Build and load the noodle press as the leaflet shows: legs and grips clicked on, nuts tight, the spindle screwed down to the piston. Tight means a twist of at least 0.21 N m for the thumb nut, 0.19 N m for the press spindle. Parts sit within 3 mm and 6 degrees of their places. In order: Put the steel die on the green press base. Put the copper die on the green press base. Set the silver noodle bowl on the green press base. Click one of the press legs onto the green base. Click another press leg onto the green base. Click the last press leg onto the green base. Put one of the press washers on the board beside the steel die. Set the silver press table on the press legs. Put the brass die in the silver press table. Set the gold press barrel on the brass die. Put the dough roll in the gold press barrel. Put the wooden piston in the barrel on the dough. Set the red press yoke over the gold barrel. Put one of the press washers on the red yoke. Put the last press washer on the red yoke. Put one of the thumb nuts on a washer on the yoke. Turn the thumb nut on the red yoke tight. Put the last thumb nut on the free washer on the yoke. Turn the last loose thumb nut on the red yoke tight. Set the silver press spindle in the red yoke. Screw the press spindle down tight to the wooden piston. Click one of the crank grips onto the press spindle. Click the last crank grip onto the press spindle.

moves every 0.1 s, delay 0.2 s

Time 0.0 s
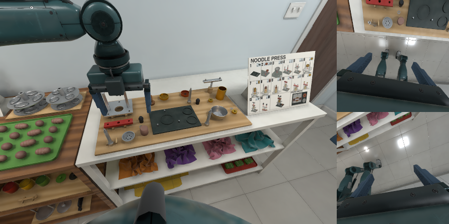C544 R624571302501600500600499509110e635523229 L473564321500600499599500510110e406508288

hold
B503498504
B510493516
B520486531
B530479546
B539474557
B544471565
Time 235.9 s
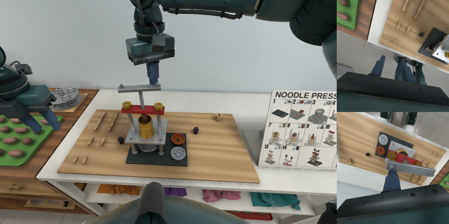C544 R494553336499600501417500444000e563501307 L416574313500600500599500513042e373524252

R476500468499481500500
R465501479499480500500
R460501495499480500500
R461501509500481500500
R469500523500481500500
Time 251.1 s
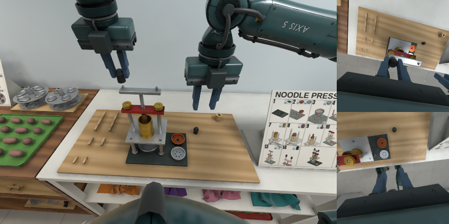C544 R526559321500600500600500505035e597519304 L470545335501599516600500495023e407498284

L499512500
L500508500
hold
L500502500
L500500500
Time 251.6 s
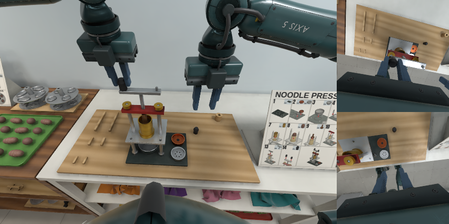C544 R526559321500600500600500505035e597519304 L470549335501599517600500496024e407500284

L500499500
L500498500
hold
hold
L500498500500500500515
L500498500500500500512
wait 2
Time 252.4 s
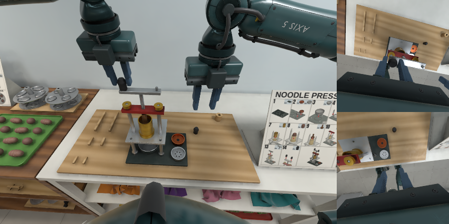C544 R526559321500600500600500505035e597519304 L470549335501599517600500495036e407500284

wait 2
R503516511500501500507 L499485499
R505533522500502500500 L495471498
R508543527500502500500e503519502 L482471496498500500500e493490488
R508545529501502500500e504519501 L468481492495500500500
R507546530501503500500e501519502 L458497489494500500500
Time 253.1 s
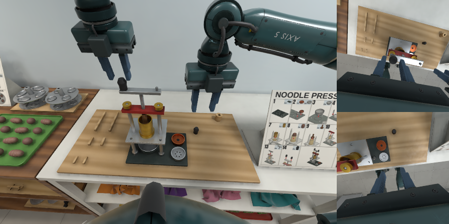C544 R528568327500600500600500503042e598525305 L468541334501599516600500495036e406497281

R507547531e498520503 L456510488493500501500
R508547531501502500500 L457518488493500501500
R508546531501503501500 L460522489494500501500
R507546530501503501500 L467529490495500501500
R507546529501502500500 L475534493496500500500e482515490
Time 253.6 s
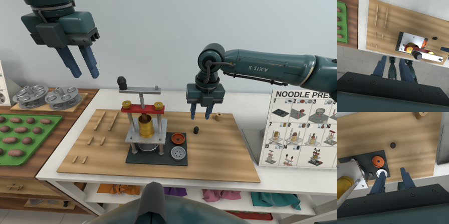C544 R532592343500600500600500499042e597536307 L446542328501600505600500495036e392503273

R505540523501502500500 L485532496
R503531514 L493526498
R501517506 L498515499
R500505502
hold
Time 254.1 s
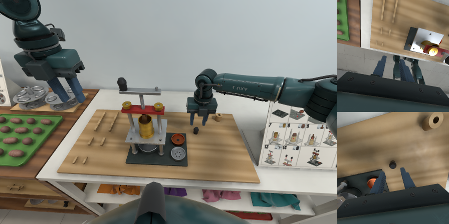C544 R535614355500600501600500495042e592545308 L436559325500600500600500495036e385510270

hold
hold
R500511501
R500522501
R500526500
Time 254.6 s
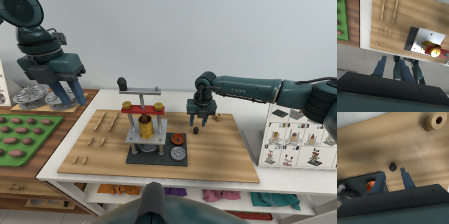C544 R535614355500600501600500496042e592546308 L436559325500600500600500495036e385510270

R500521500
R500512500
R500504500
hold
R500500500500500500475
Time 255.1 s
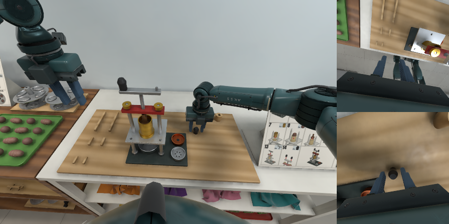C544 R535624355500600501600500496042e590550308 L436559325500600500600500495036e385510270

hold
hold
hold
hold
hold
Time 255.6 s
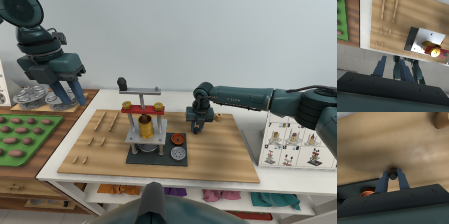C544 R535625355500600501600500496024e590550308 L436559325500600500600500495036e385510270

R500499500
R500493500500500500490
R500487500
R500486500
R500488500
R500493500
hold
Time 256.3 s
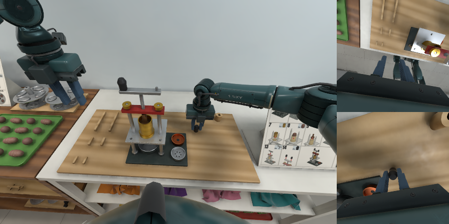C544 R535620355500600501600500496024e591547309 L436559325500600500600500495036e385510270

hold
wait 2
R500481500
R500462500
R500450501
R499447500
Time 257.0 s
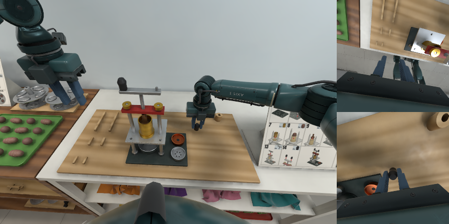C544 R535613355500600501600500495024e593543308 L436559325500600500600500495036e385510270

R496445498499500500500
R491446495
R485448492
R479451489
R474455486
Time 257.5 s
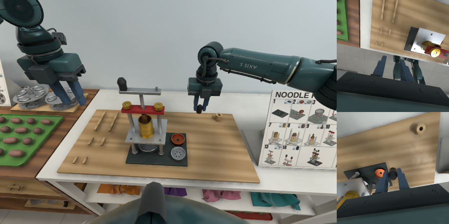C544 R533585354499600501600501495024e592531309 L436559325500600500600500495036e385510270

R470458484
R467460482e478477504
R465461481e475475503
R465462481
R465463482e470473500
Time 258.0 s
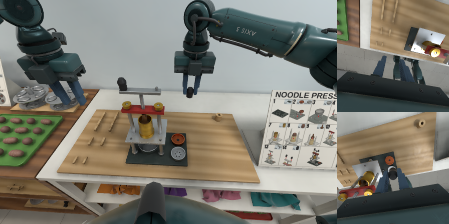C544 R517561345500600501600501495024e581519311 L436559325500600500600500495036e385510270

R465462482e470468496
R466463482e470471494
R472472484e475476493
R479482489e482480492
R489490494
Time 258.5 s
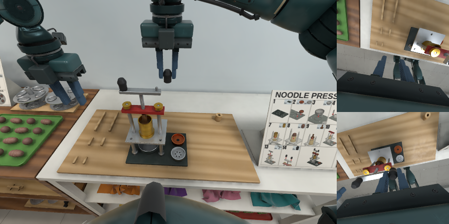C544 R499541335499600500600501495024e565504309 L436559325500600500600500495036e385510270

hold
hold
hold
hold
hold
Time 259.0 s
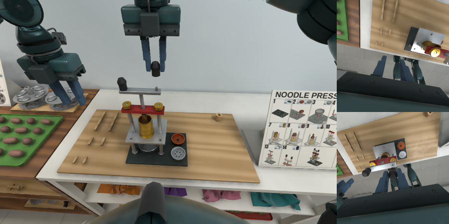C544 R495537333499600500600501495024e563501308 L436559325500600500600500495036e385510270

R500513500
R499524499
R499523499
R500516500
R500514500
R500514500
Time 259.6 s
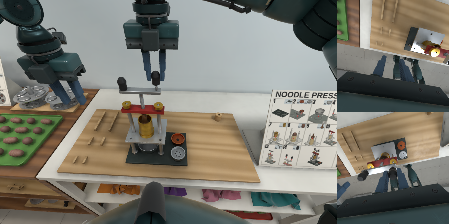C544 R494545333499600500600501495024e564505310 L436559325500600500600500495036e385510270

R500509500
hold
R500501500
R500499500
R500498500
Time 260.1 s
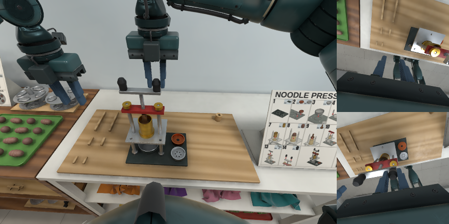C544 R494549333499600501600501495024e565507310 L436559325500600501600500495036e385510270

hold
hold
R500497500500500500514
R500497500500500500512
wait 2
R500501500
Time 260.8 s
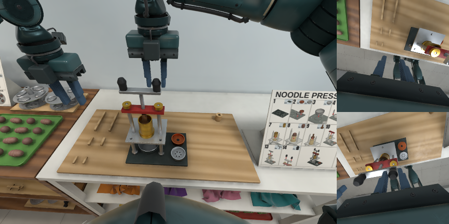C544 R494548333499600501600501495036e565506310 L436559325500600500600500495036e385510270

hold
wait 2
R501485500
R505471498
R518471493
R532481488500500500514e529489491
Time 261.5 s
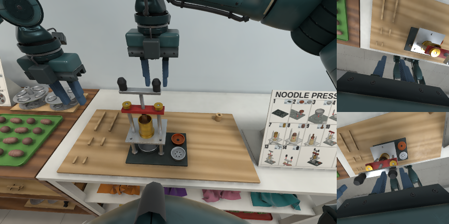C544 R495546333499600500600501495036e565505310 L436559325500600500600500495036e385510270

R540496486
R542510485500500499500 L501500500
R541518485
R539522486
R533529488
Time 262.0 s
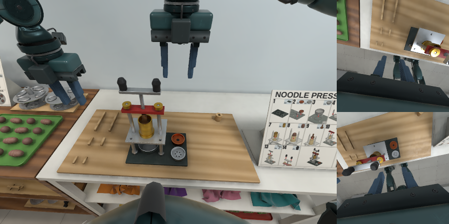C544 R513541326500600501600500495050e585504304 L437559325500600500600500495036e385510270

R525535491
R514533495
R506526497e508509499
R501514499499500500500
hold
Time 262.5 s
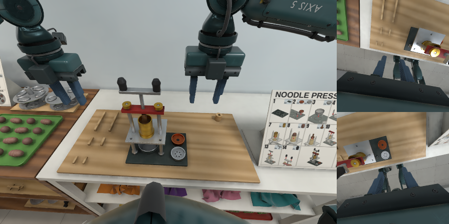C544 R526555321500600501600500495050e597512302 L437559325500600500600500495036e385510270

hold
R500500500
hold
hold
hold
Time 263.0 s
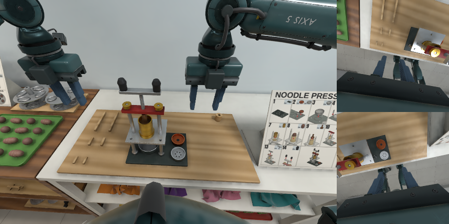C544 R526559321500600500600500495050e598513302 L437559325500600500600500495036e385510270

hold
hold
hold
hold
hold
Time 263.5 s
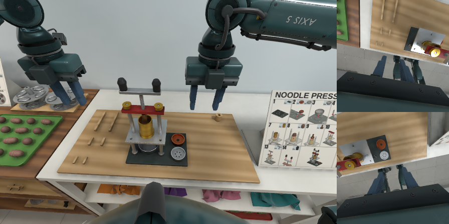C544 R526559321500600500600500495050e598513302 L437559325500600500600500495036e385510270

done
